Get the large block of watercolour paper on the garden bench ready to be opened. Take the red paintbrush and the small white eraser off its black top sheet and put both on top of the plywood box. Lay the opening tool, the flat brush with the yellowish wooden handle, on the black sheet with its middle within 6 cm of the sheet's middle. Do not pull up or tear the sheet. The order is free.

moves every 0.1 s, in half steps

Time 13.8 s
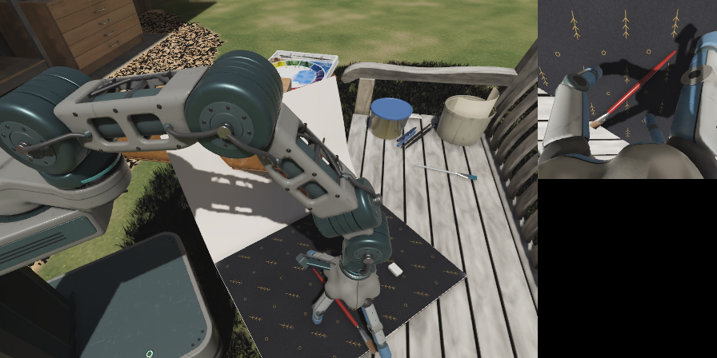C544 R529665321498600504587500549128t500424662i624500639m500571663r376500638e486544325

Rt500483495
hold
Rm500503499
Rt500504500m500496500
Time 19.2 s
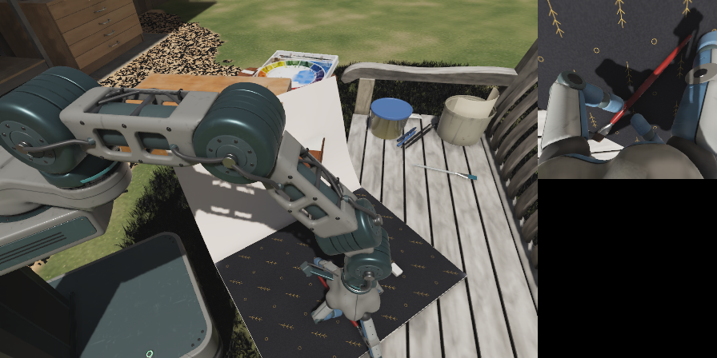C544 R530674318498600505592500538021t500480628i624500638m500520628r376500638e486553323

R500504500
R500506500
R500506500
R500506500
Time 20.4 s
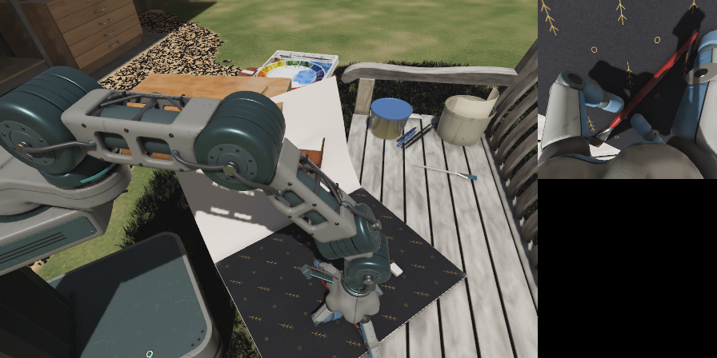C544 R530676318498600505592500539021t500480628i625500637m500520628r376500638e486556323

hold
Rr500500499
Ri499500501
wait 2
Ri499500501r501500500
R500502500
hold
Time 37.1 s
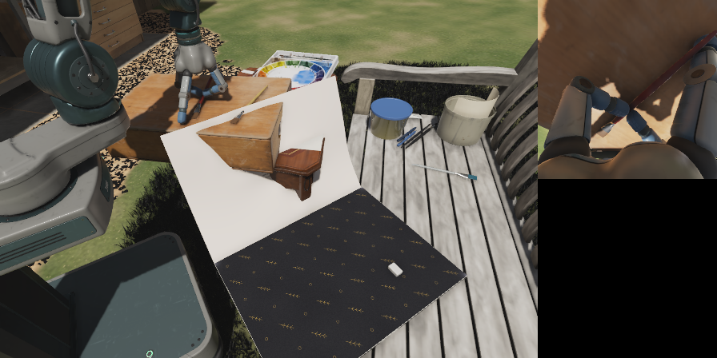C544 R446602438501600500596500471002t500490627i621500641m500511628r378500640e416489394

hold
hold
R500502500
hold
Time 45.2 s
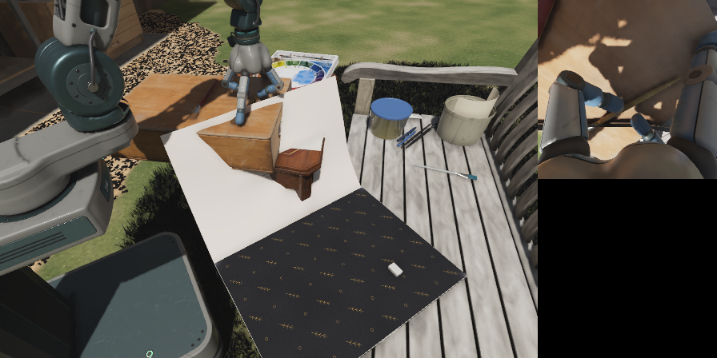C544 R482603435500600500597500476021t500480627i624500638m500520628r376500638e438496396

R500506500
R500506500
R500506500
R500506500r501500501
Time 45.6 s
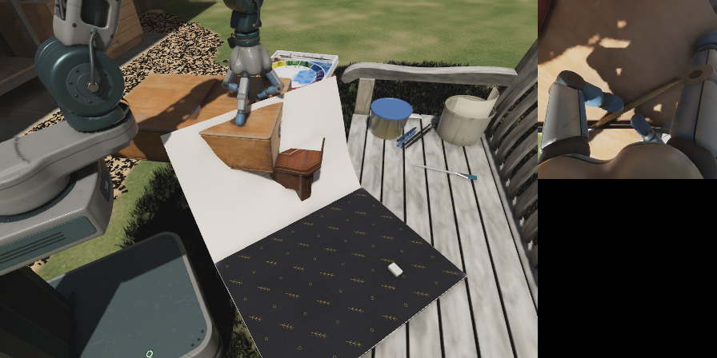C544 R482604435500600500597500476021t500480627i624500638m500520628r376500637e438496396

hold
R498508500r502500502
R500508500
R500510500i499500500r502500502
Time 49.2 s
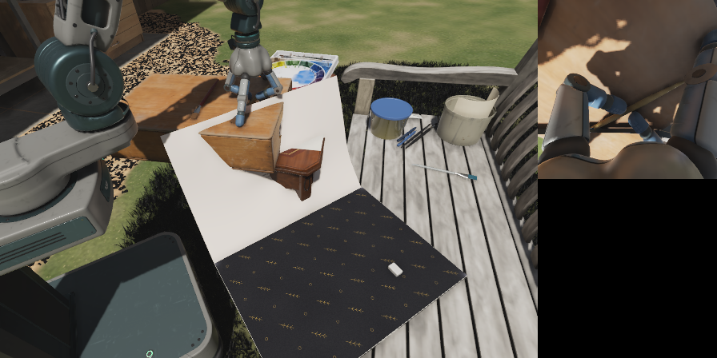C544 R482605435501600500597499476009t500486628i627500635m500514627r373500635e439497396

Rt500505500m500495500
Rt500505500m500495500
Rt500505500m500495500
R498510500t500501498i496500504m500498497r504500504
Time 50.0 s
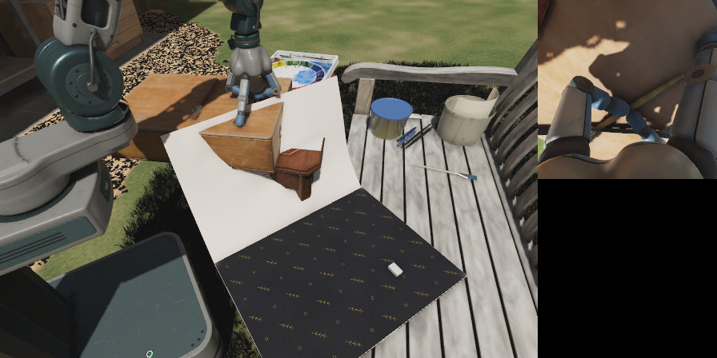C544 R482605435501600500597499476001t500490627i627500636m500511628r372500635e439497397

R498512498m500497497r507500507
hold
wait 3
Ri501500499r499500499
Rm500498498
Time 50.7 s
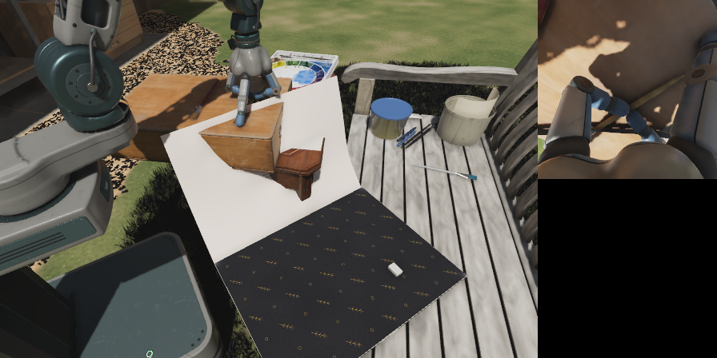C544 R482605435501600500597499476001t500490627i628500634m500511628r372500634e439497397

Ri501500499r499500499
Ri501500499r499500499
Rt500501499i501500499r499500499
Ri501500499r499500499
hold
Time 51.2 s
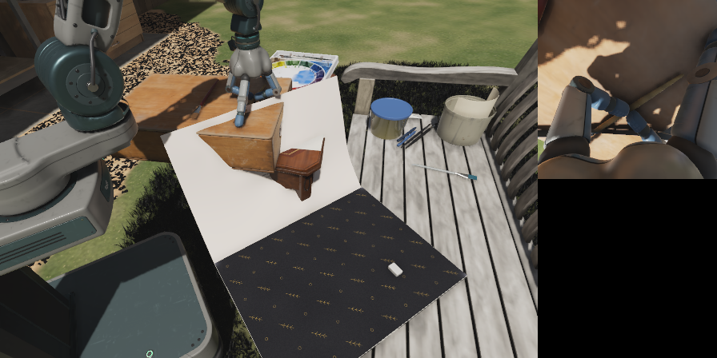C544 R482606435501600500597499476001t500490627i631500631m500511627r369500631e439497397

hold
Ri501500499
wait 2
R498502498m500499500
R498498498
R500494498m500499499
R500488500
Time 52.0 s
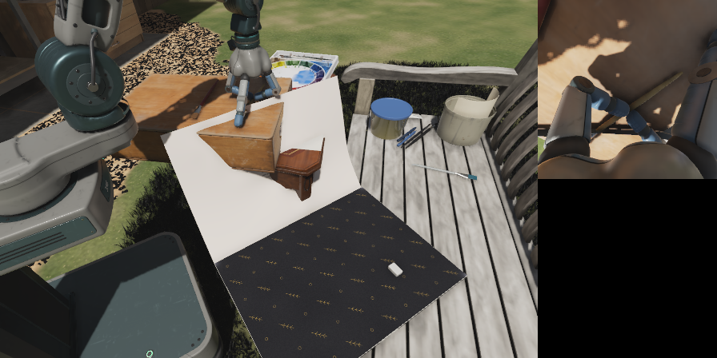C544 R481605435500600500597500476001t500491627i632500630m500511627r369500631e438497396

R502486500
R500484500
R500482500
R500480500
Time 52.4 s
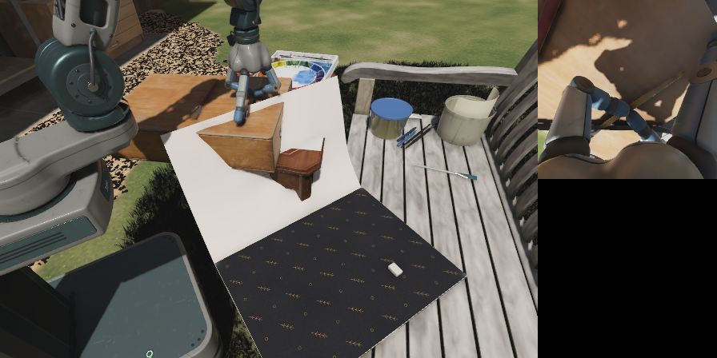C544 R481602435500600500597500476001t500491627i632500630m500511627r369500631e437495395

R500482500
R500482500
R500482500
R500482500
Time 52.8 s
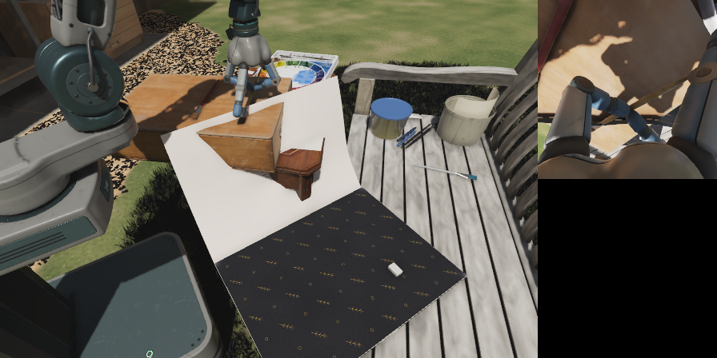C544 R481598435500600500597500476001t500491627i632500630m500511627r369500631e436494394

R500488500
hold
hold
hold
R500502500
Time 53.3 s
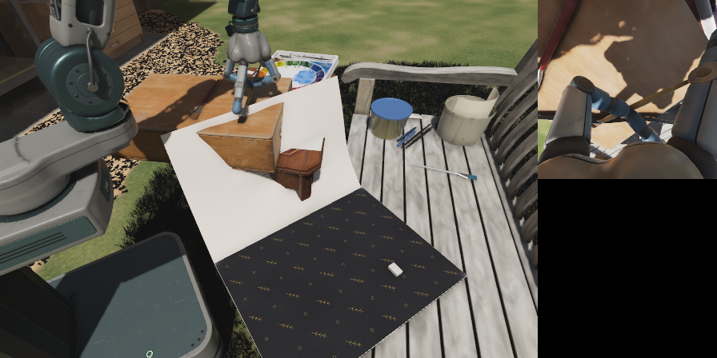C544 R481597435500600500597500476001t500491627i632500630m500511627r369500631e435494394

R500508500
R500510500
R500512500
R500512500
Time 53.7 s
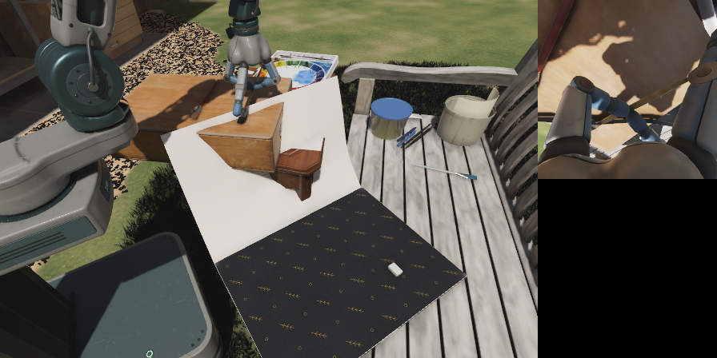C544 R481598435500600500597500476001t500491627i632500630m500511627r369500631e436495394

R500512500
R500510500
R502512500
R502512500
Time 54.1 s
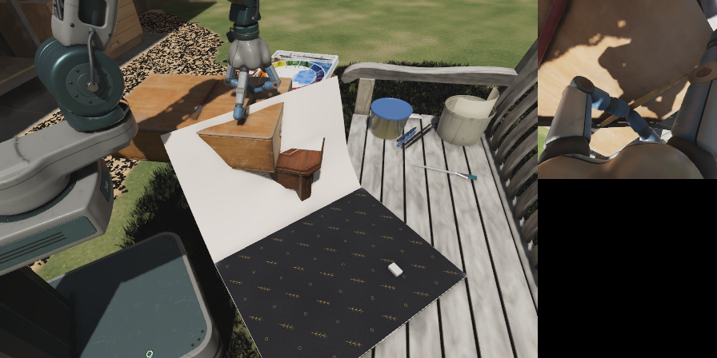C544 R481601435500600500597500476001t500491627i632500630m500511627r369500631e437495395

R500512498
R500512498
R500512500
R500510502
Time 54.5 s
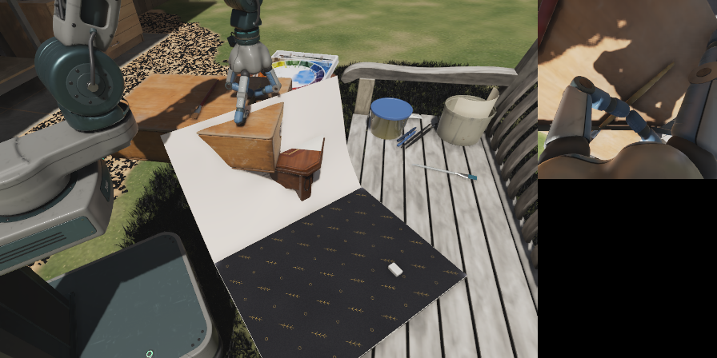C544 R482604435500600500597500476000t500491626i632500630m500510626r369500631e438496396

R500508500
R500498498
R500494498
hold
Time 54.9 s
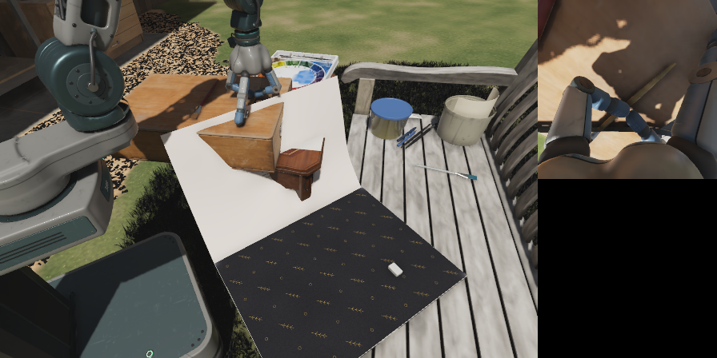C544 R482604435500600500597500476000t500491626i632500630m500510626r369500631e438496396

hold
hold
R500494500t500489501i492500508m500509501r507500507
R500490500
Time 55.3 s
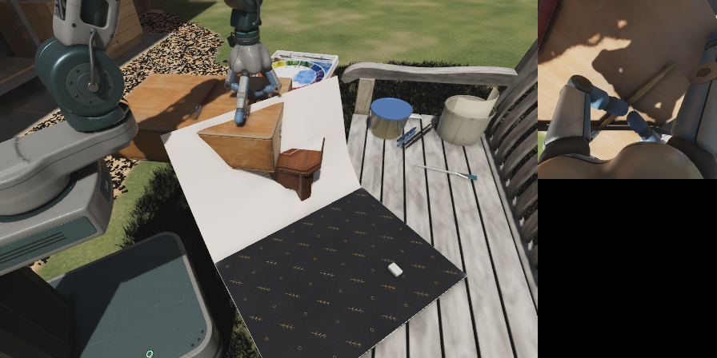C544 R482603435500600500597500476010t500485627i628500634m500514627r372500634e438496396

R500488500500502500500i494500506
R502490502500506500500
R502494502500510500500
R502500502500512500500
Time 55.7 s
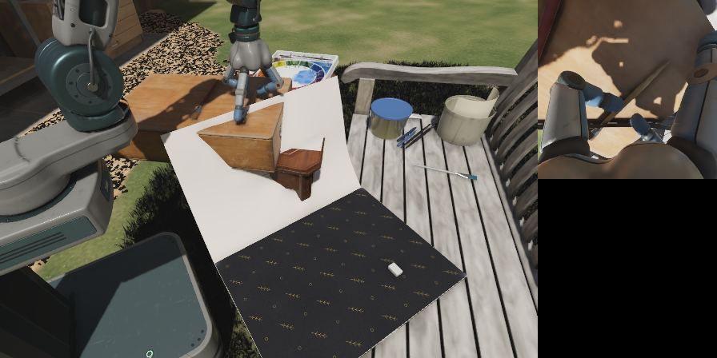C544 R482601435500600500596500471020t500480627i624500638m500519627r375500637e437495395

R500502502500512500500
R500500502500512500500
R500498502500510500500
R502500500500506500500
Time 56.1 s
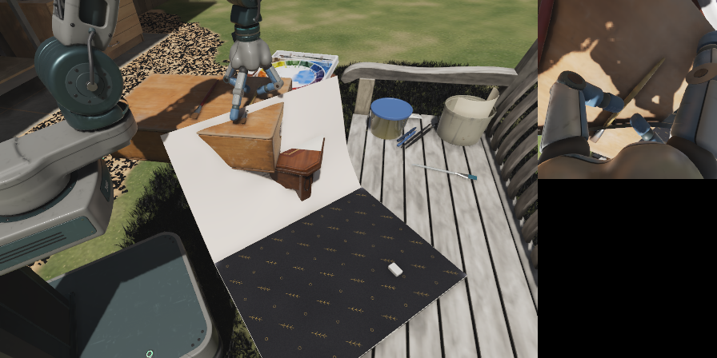C544 R482601435500600500593500464020t500480627i624500638m500519627r376500637e437496396

R502500500500504500500
R500500500
hold
hold
hold
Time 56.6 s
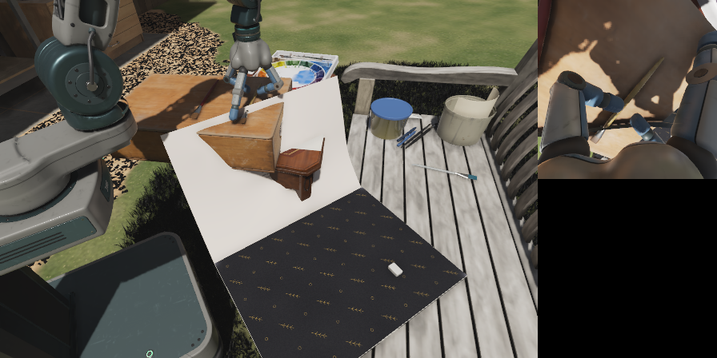C544 R482601435500600500593500463020t500480627i625500637m500519627r375500637e437496396

Ri502500498r498500498
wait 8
R500502500
R500508500
R500512498
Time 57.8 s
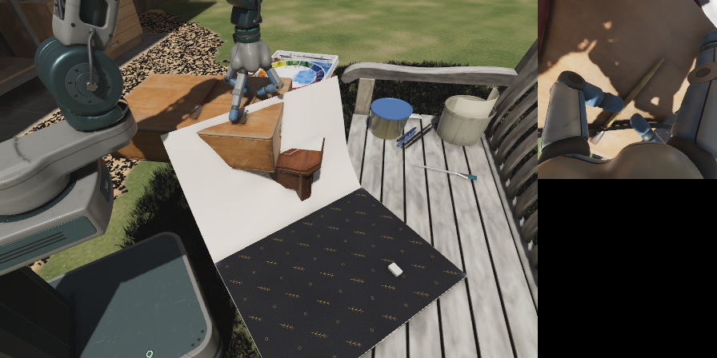C544 R482603435500600500593500463020t500480627i626500636m500519627r374500636e437496396

R500512498
R500510500
R500510500
R500510500
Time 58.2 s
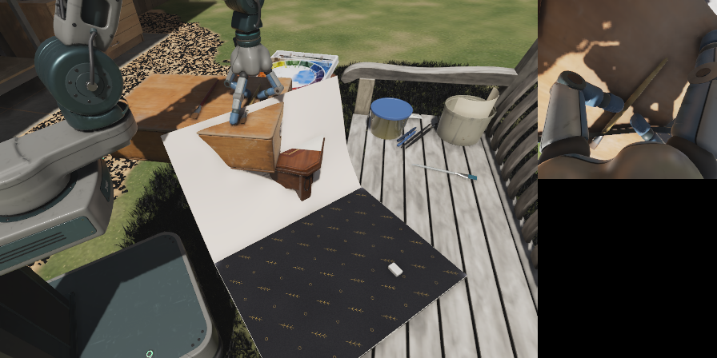C544 R482605435500600500593500463020t500480627i627500635m500519627r374500635e438497397

R502508500i499500500
R502506500i497500502r501500501
R500500500i496500503r502500502
Rr504500503
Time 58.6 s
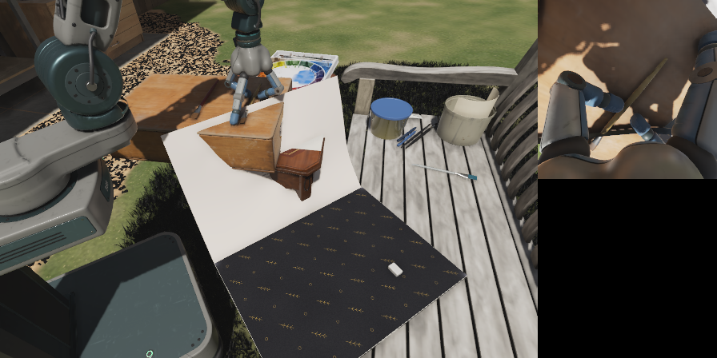C544 R482605435501600501593500463020t500480627i624500637m500519627r373500635e438497397

Ri501500500
Ri503500497r504500503
Ri504500497r501500501
hold
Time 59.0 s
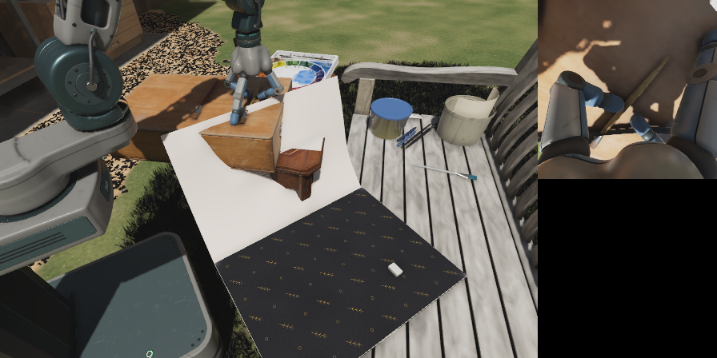C544 R482605435500600499593500462020t500480627i628500634m500519627r375500637e438497397

hold
R500504500r498500498
R500506500r497500497
R500506500r496500497
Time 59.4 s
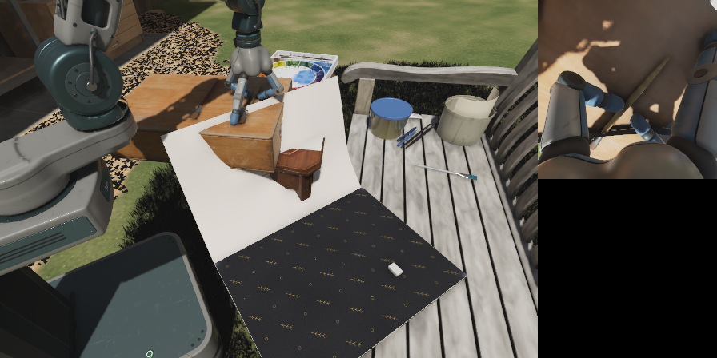C544 R482605435500600499593500462020t500480627i629500633m500519627r374500635e439497397

R500506500
R500506500
R500506500r502500502
R500506500
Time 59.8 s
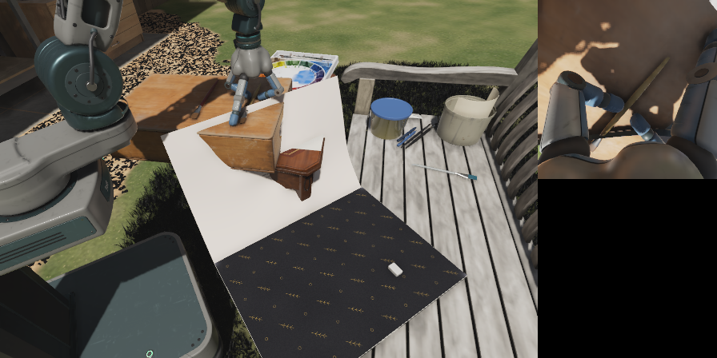C544 R482606435501600500593500462020t500480627i630500632m500519627r370500632e439497397

R500508500
Ri499500501
Rr504500504
hold
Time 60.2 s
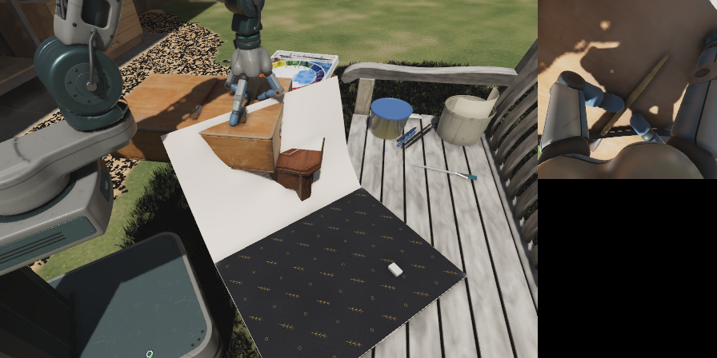C544 R482606435501600500593499462019t500480627i630500632m500519627r370500632e439497397

hold
R500508500
hold
hold
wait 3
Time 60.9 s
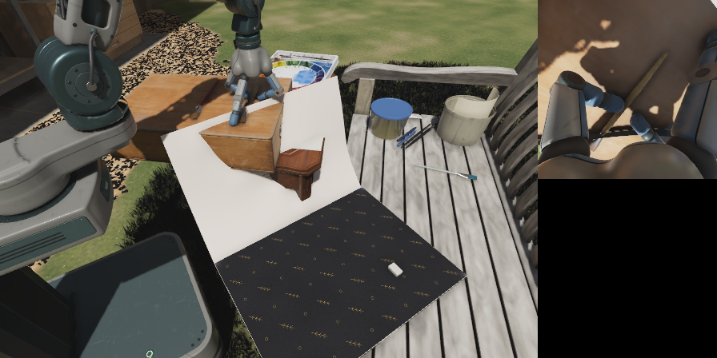C544 R482606435501600499593499462019t500480627i631500631m500519627r370500632e439497398

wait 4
Rt500505500i493500507m500496501r505500506
hold
R500510500t500505500m500496501
Rt500499500i494500506m500495500
